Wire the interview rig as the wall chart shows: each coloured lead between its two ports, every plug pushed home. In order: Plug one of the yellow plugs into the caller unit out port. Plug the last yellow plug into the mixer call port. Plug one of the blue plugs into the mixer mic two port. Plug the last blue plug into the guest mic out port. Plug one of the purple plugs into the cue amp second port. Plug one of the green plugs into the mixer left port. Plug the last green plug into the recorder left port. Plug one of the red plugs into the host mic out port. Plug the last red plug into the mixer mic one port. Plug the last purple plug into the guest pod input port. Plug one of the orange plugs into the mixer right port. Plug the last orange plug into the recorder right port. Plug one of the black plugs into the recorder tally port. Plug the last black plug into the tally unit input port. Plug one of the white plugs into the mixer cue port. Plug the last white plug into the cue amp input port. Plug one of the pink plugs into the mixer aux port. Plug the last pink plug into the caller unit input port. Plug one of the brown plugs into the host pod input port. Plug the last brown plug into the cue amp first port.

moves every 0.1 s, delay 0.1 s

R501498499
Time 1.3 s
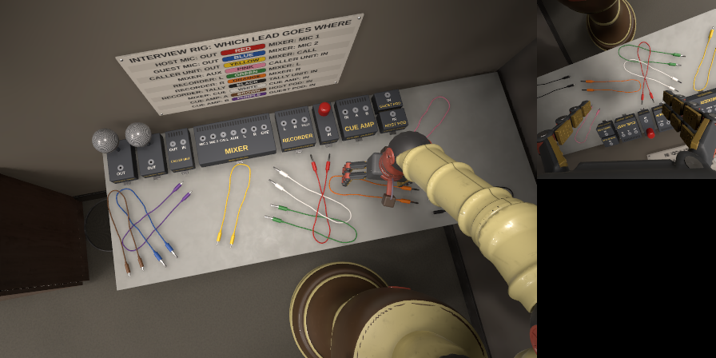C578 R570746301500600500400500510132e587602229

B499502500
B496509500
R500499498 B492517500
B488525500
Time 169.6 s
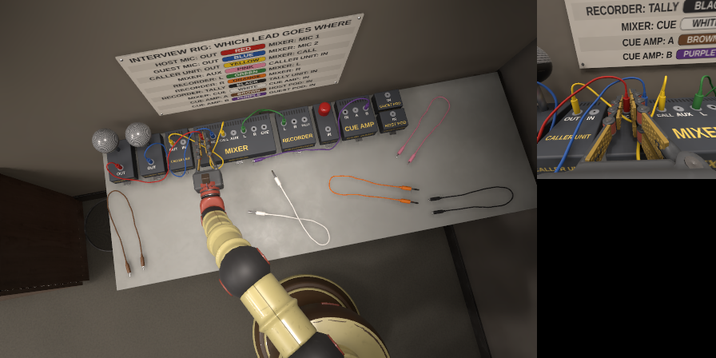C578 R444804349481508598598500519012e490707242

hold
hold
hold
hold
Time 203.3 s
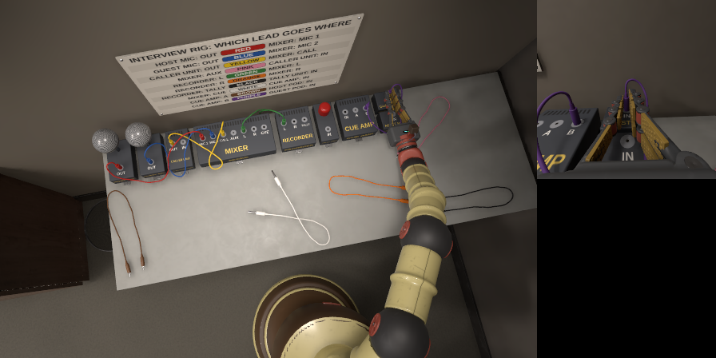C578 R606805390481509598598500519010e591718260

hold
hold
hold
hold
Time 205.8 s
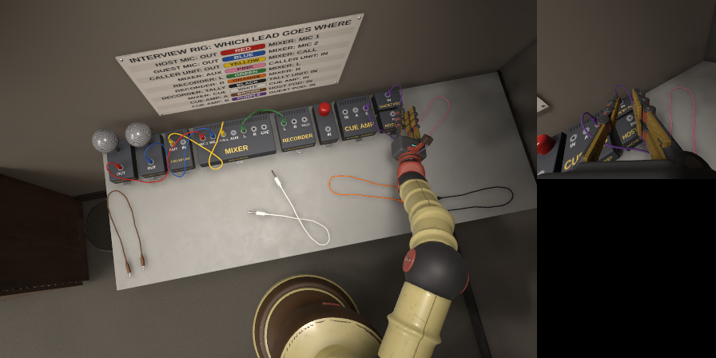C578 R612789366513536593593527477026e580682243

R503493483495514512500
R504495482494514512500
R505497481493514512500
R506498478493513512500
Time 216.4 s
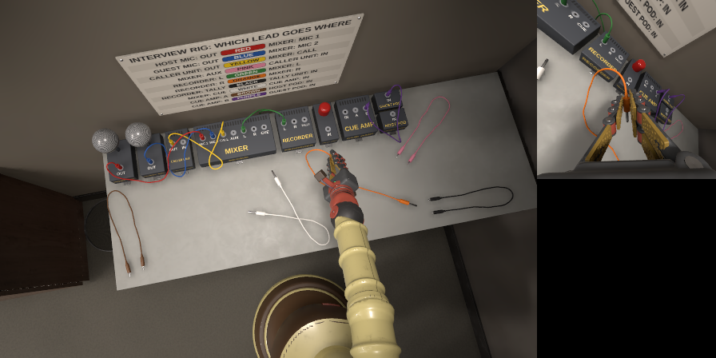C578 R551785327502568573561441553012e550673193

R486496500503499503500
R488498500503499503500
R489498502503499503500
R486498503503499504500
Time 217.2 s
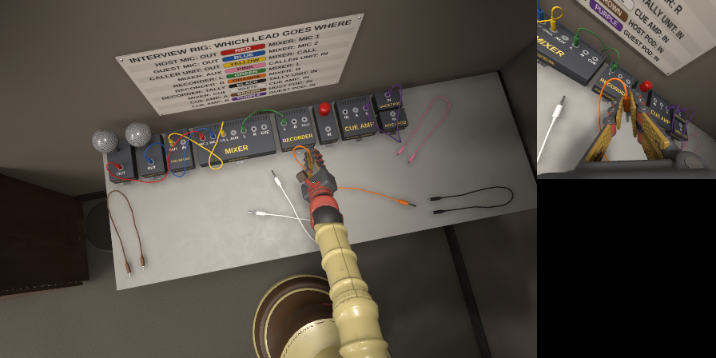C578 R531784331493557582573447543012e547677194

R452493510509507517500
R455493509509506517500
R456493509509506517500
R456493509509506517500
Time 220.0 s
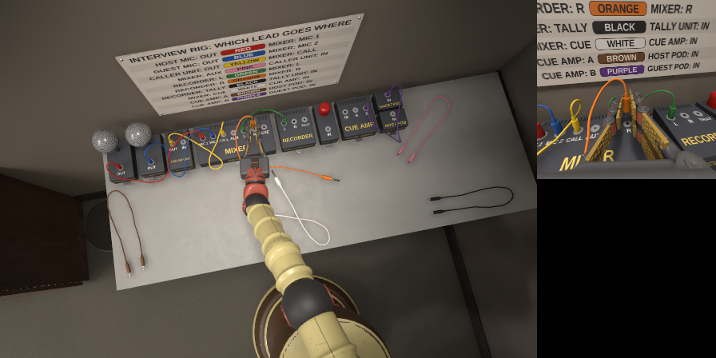C578 R487795358495514599600500505012e523708225

R501504499
R501504499
R501503499
R502505498
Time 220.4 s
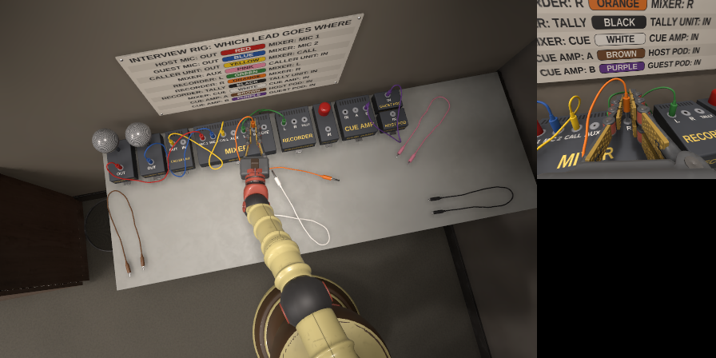C578 R487797358495514599600500505012e522710226

R502506498
R502507497
R502505497
R502506497
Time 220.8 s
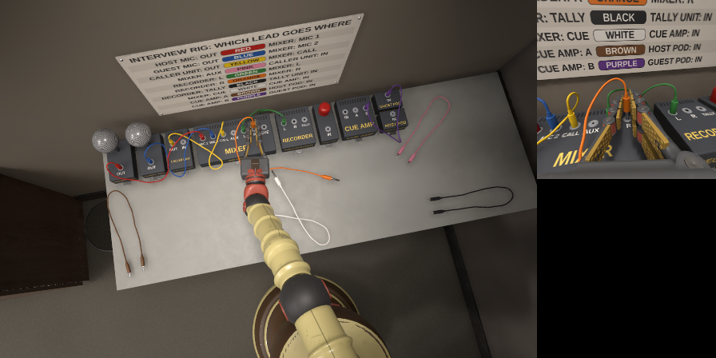C578 R487799358495513599600500505012e522711227

R501508497
R501509497498500500500
R502509496
R502509495497500500500
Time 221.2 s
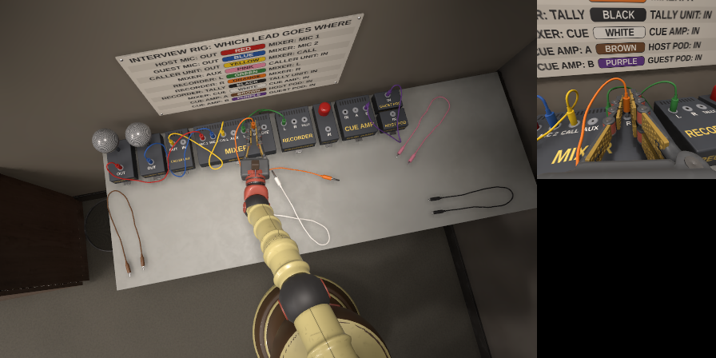C578 R487801358495512599600500505012e522713228

R502511495
R502513495
R502515495
R502516495
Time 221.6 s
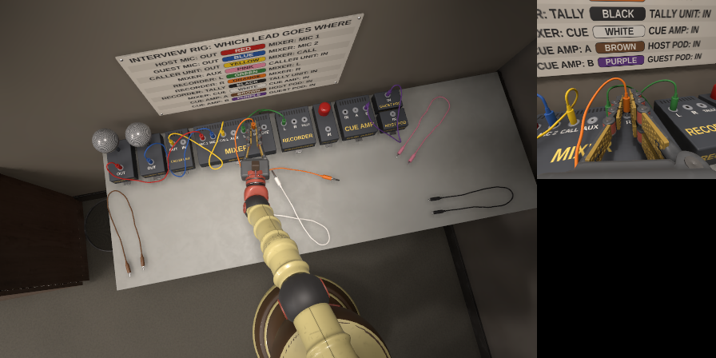C578 R488801358495511599600501505012e521714228

R502517495
R502516495
Re490482522
hold
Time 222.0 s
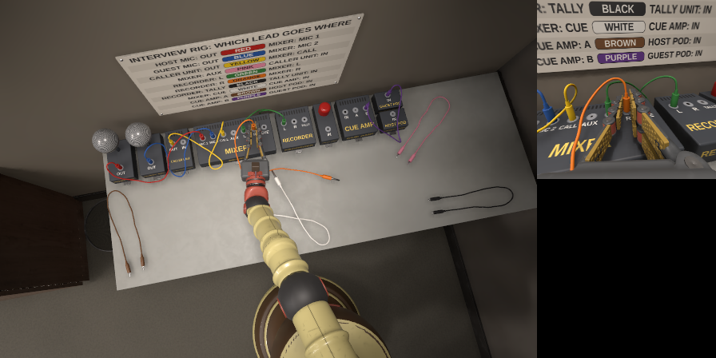C578 R488804358495511599600501505012e521716229

hold
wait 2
R502511495
R502512495
R502513496
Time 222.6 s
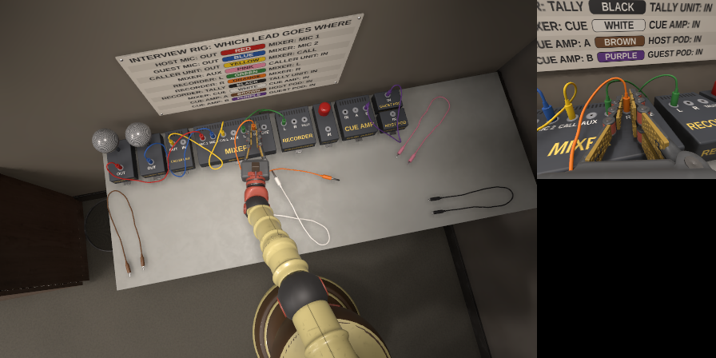C578 R488804358495511599600501505012e521716229

Re497494509
Re497493509
hold
hold
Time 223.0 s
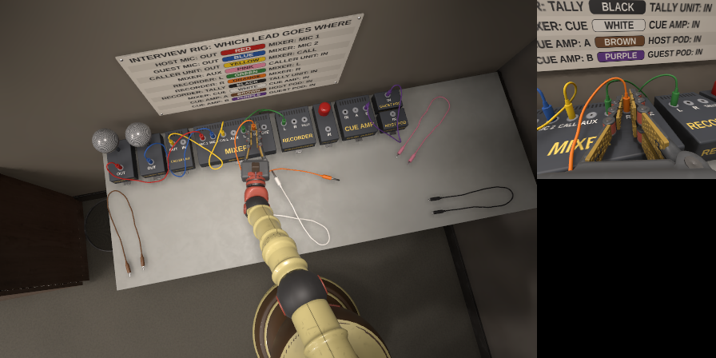C578 R488804358495511599600501505012e520715231

R502504497
R501497498
R501495498
Re497486509
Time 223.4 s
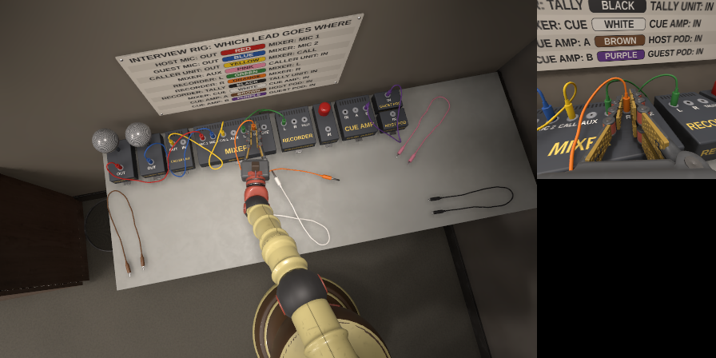C578 R488804358495514599600500505012e521713230

Re496489510
hold
hold
R501497498500500500500
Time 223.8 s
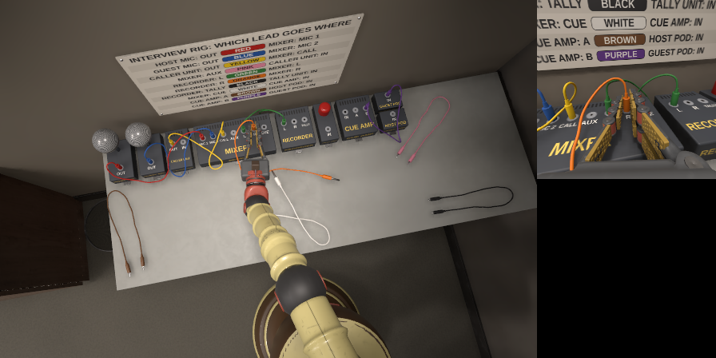C578 R488804358495515599600500505012e520711231

hold
hold
hold
R501497498500500500514
R501497498500500500510
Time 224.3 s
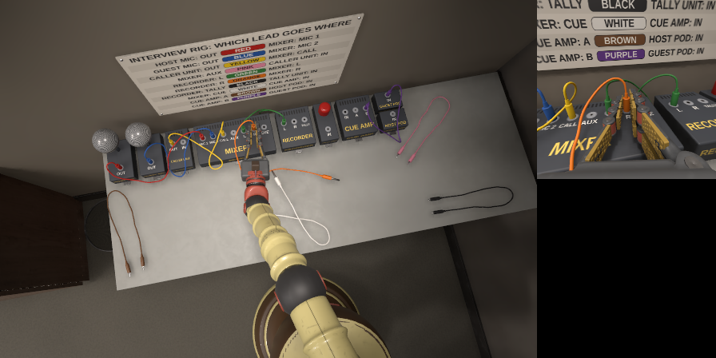C578 R488804358495514599600500505012e520711232

hold
hold
hold
hold
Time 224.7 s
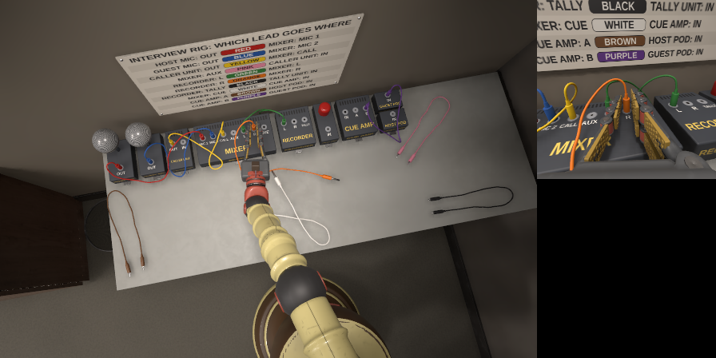C578 R488804357495514599600500505022e520711231

hold
hold
hold
R502492485499500500500
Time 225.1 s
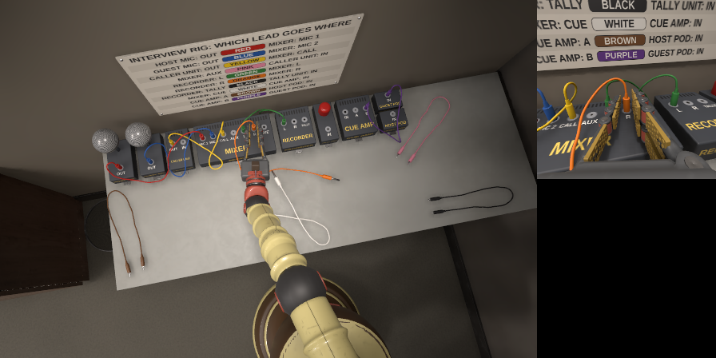C578 R488804358495514599600500505022e520711231

R502486471498499500503
R502478467496497497500
R502476472493494492500
R503477478492491489500
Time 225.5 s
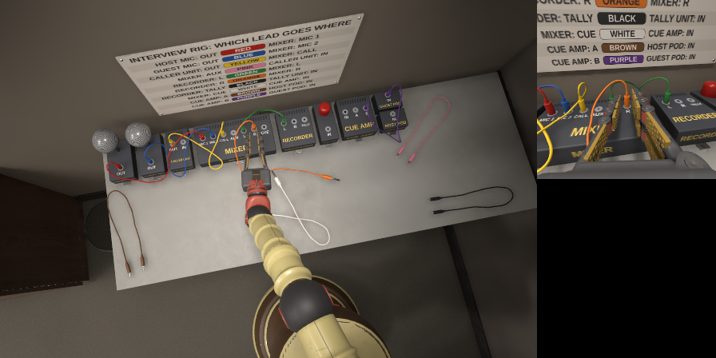C578 R488798347492519598600497509025e522703225

R503480482493489487500
R505482485494488486500
R507484486495488486500
R510486485495489486500
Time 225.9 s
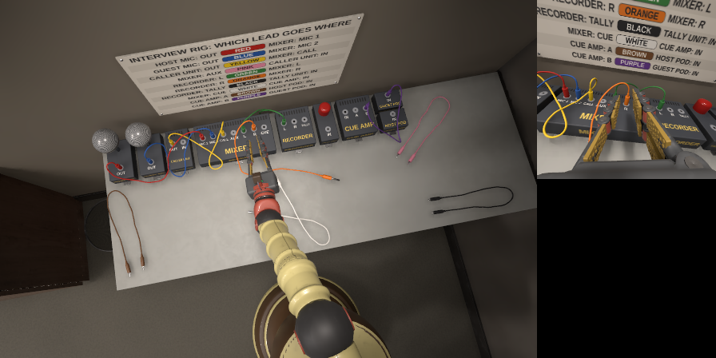C578 R490790340482531593595479525025e529688216

R513488485495489485500
R517489487495490484500
R521492489495491484500
R525496491494492484500
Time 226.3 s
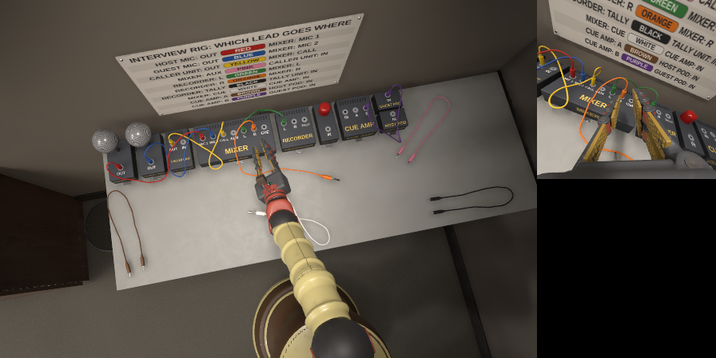C578 R496786334476542588583461541025e535679209

R529498492493493484500
R533500492490495485500
R536500491487498486500
R535500491486499488500
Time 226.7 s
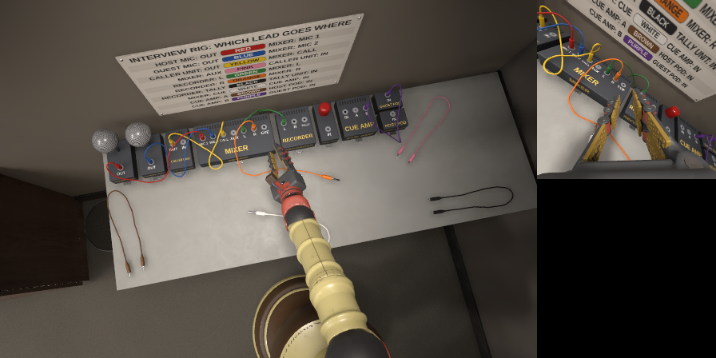C578 R508787331479557580568450553025e540672205

R531500491485499489500
R526500493486499491500
R521499495488499494500
R520500495489499495500
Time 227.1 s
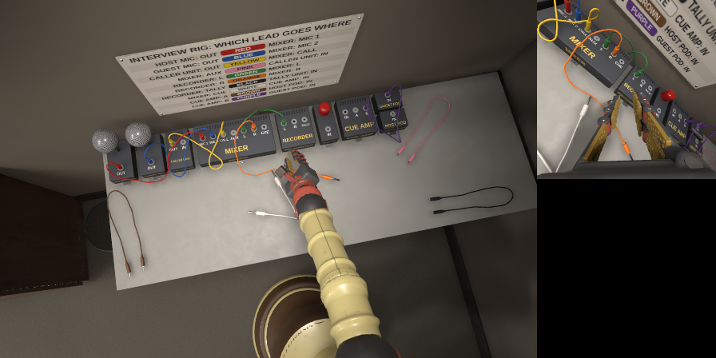C578 R520787328488574566560452564025e543666205

R517499496492499496500
R513498497495499497500
R510499497496499498500
R508498498497499498500
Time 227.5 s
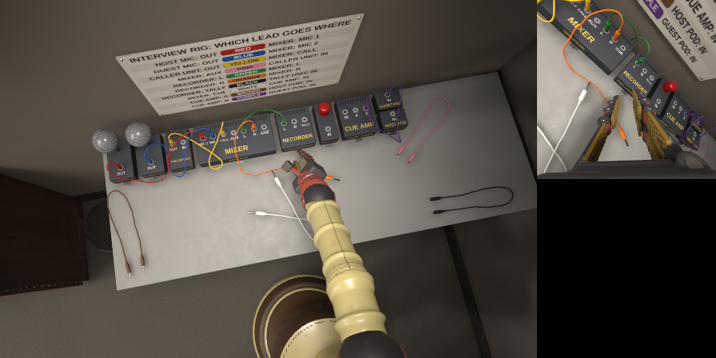C578 R526788327491581558556456570025e544664207

R508498498497500498500
R508499497497500498500
R509500496497500498500
R509497498497499498500
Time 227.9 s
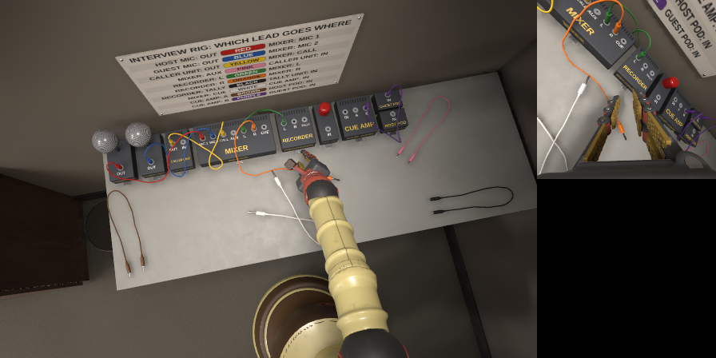C578 R529788326493584554554458573025e545664208

R508496499497499499500
R508498498497499499500
R512502494496499497500
R516501493494498496500
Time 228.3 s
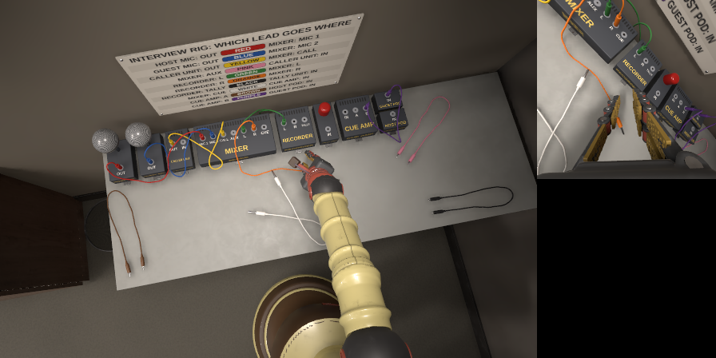C578 R533788326495587550552460575025e546663209

R519500494492497496500
R520499495492497496500
R524500493490496495500
R530500491487494493500
